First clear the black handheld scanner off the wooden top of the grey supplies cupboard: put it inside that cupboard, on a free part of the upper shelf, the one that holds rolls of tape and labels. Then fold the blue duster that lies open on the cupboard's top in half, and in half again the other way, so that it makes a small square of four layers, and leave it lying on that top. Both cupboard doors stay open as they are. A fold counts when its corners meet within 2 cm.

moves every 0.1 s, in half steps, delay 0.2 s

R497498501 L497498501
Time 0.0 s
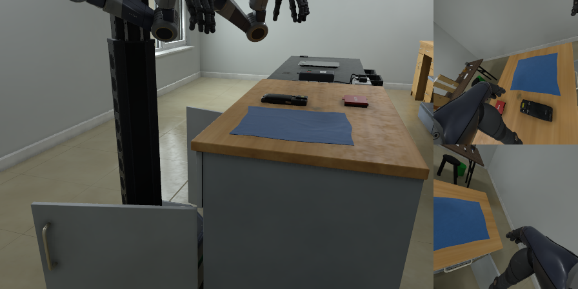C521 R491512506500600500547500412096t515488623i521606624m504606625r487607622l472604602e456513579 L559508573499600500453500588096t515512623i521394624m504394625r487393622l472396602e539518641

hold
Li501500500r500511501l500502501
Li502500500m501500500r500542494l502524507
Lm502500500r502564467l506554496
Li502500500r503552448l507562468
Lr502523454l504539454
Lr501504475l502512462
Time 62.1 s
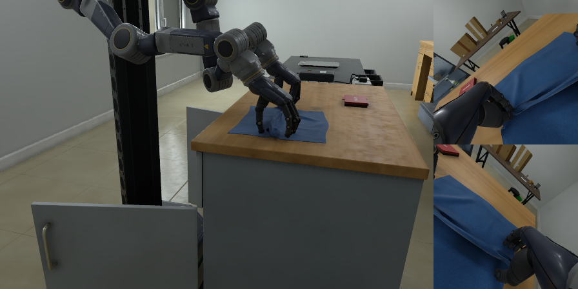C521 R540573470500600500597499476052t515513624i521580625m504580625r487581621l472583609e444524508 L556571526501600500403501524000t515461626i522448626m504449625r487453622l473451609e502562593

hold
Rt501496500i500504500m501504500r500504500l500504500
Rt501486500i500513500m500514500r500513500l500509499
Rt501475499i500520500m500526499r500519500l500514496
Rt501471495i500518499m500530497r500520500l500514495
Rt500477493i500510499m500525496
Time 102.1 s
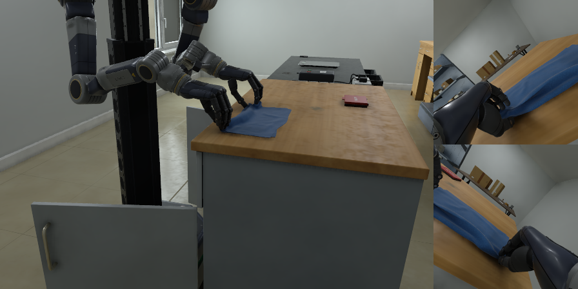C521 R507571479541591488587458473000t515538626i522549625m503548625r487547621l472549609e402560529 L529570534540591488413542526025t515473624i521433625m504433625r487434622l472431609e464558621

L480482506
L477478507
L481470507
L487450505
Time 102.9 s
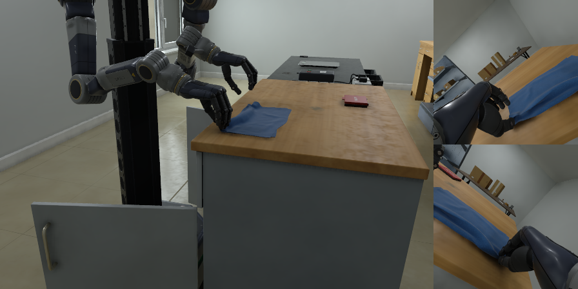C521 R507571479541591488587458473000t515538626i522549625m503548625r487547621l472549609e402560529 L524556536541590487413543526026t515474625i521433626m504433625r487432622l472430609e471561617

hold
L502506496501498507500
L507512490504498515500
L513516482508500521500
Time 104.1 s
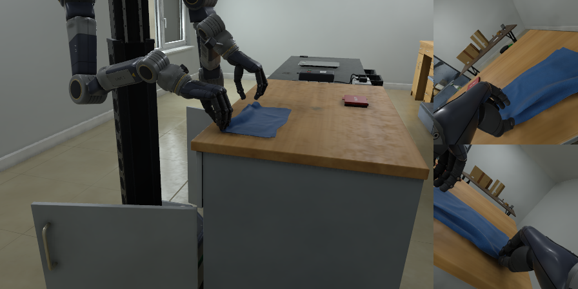C521 R508571479541591488587458473000t515538626i522549625m503548625r487547621l472549609e402560529 L529563528507600498404508529026t515474625i521433626m504433625r487432622l472430609e497563598

hold
hold
L500506496
L500514489501500503500
L503520484
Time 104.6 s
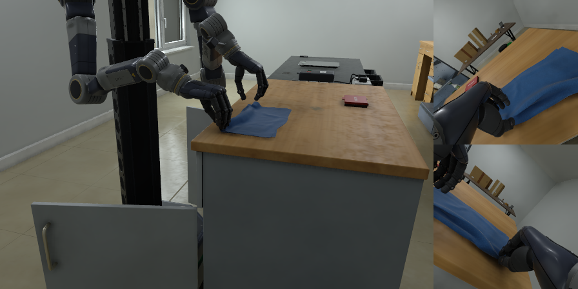C521 R507571478541591488587458473000t515538626i522549625m503548625r487547621l472549609e402560529 L529564527507600498404507529026t515474625i521433626m504433625r487432622l472430609e497563598

L504524482501500503500
L500524489
L500518496
L499514502
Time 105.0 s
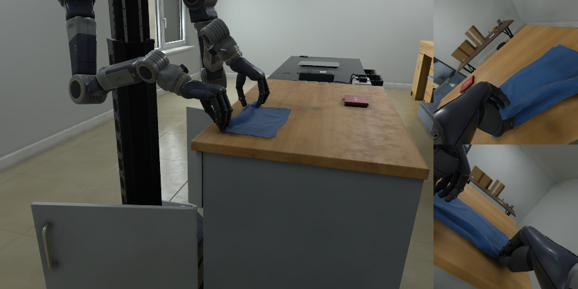C521 R508571478541591488587458473000t515538626i522549625m503548625r487547621l472549609e402560529 L529569524505600499404505529026t515474625i521433626m504433625r487432622l472430609e498563597

L499510502
hold
hold
Lt500499500
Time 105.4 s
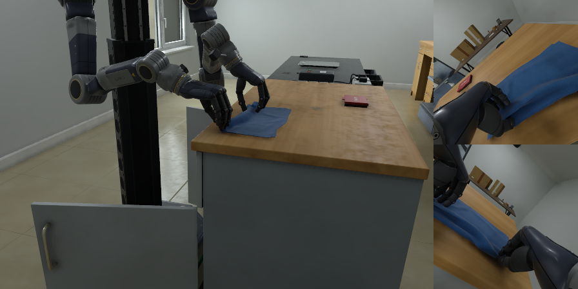C521 R507571478541591488587458473000t515538626i522549625m503548625r487547621l472549609e402560529 L529572523505600499404505529026t515474625i521433626m504433625r487432622l472430609e496563598

hold
Lt500495500i500505500m500504500r500505500l500504500
Lt500494500i500506500m500505500r500506500l500505500
L497500503t500494500i500506500r500506500l500505500
L494500504t500495500i500507500m500505500r500506500l500506500
L494498504t500495500i500506500m500505500r500506500l500506500
L495498502t500495500i500507500m500505500r500506500l500506500
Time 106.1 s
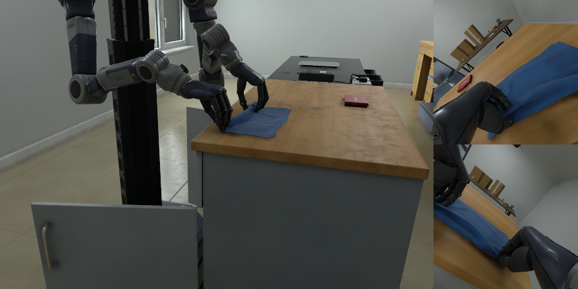C521 R507571478541591488587458473000t515538626i522549625m503548625r487547621l472549609e402560529 L529572524505600499404505529015t515468625i521439626m504437625r487438622l472435609e496564599

L495500502t500495500i500507500m500505500r500506500l501506500
L495500502t500495500i500507499m500505500r500506500l501506500
L494498504t500494500i500508498m500505500r500506500l500506500
L494500504t500493500m500505500r500506499l500506500
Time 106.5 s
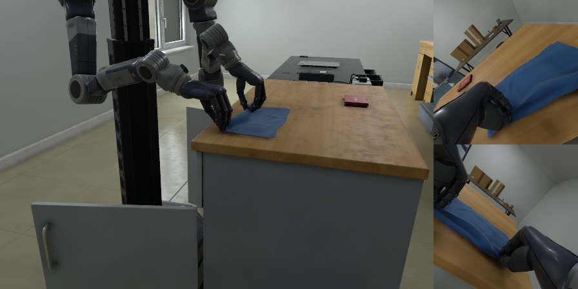C521 R507571478541591488587458473000t515538626i522549625m503548625r487547621l472549609e402560529 L528572524505600499404505529003t515463625i521446627m504443625r487446622l472443609e495564599

L495500502t500492499m500505500r500505499l500506500
L495500502t500496499i499503499m500506500
Lt500494498i499504499m500502499
Lt501489497i499507498m501502498
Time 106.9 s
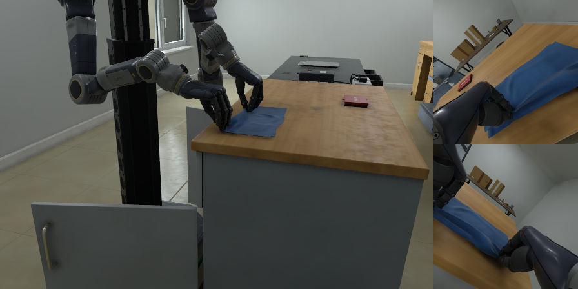C521 R507571478541591488587458473000t515538626i522549625m503548625r487547621l472549609e402560529 L527572524505600499404505529000t515461626i522448626m504448626r487452621l472450610e495564599

Lt501487496i499508497m501502498
Lt501487496
hold
hold
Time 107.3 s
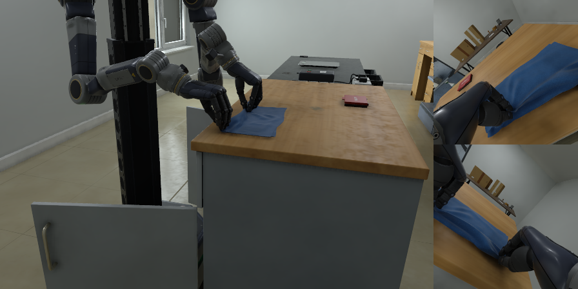C521 R507571478541591488587458473000t515538626i522549625m503548625r487547621l472549609e402560529 L527572524505600499404505529000t515460626i522448626m504448626r487453621l472451609e495564599

L497496501
L497492503
L494492504
L493494506
L493496506
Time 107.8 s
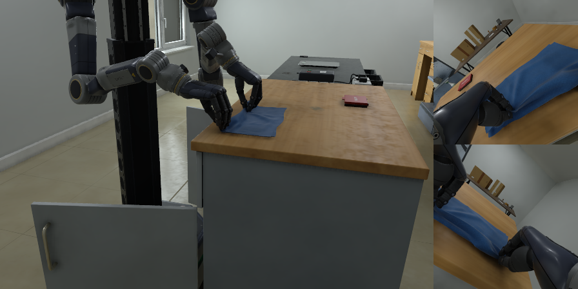C521 R507571478541591488587458473000t515538626i522549625m503548625r487547621l472549609e402560529 L526571524505600499404505529000t515460626i522448626m504448626r487453621l472451609e495564599

L491500505
L494502504
L497502503
L499502502
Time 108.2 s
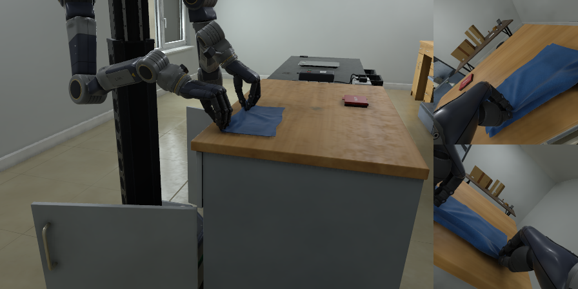C521 R507571478541591488587458473000t515538626i522549625m503548625r487547621l472549609e402560529 L525571525505600499404505529000t515460626i522448626m504448626r487453621l472451609e494564599

hold
hold
hold
Rt500511496i499495498m501500499r500502501l500501500 L497498501t501490497i499506498m500502499r500498501l500498500
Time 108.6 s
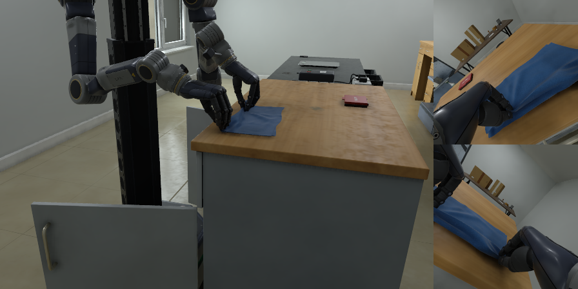C521 R507571478541591488587458473000t515538626i522549625m503548625r487547621l472549609e402560529 L525571525505600499404505529000t515460626i522448626m504448626r487453621l472451609e494564600

R499496502t500502498i500507501m500508500r500509501l499509501 L497496501t501500499i499498500m500495500r500491501l498493501
Rt500492499i500514501m500511499r499516501l499515501 Lt500510499i499489500m500488500r499484501l499483501
R499496502t500489499i500518501m500516501r500517500l500515500 L499496502t500514499i500486499m500485500r500483501l500483500
R497496501t500488500i500515499m500513501 L499496502t500514499i500486499m500489499r501490499
R497494501t500494500i500508499r501507499l501507499 L499496502t500507499i500493499r501493499l501494499
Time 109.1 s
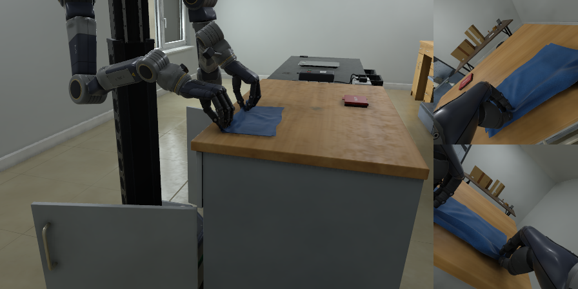C521 R508571479541591488587458473012t515532625i521560627m504559625r487561622l471562610e402560529 L525571525505600499404505529013t515467625i521440626m504438626r487439622l471437610e494564599

L499496502t500502500l501496499
R497494501 L499494502
R491490505 L495486502
R481486507l500501500 L491476505
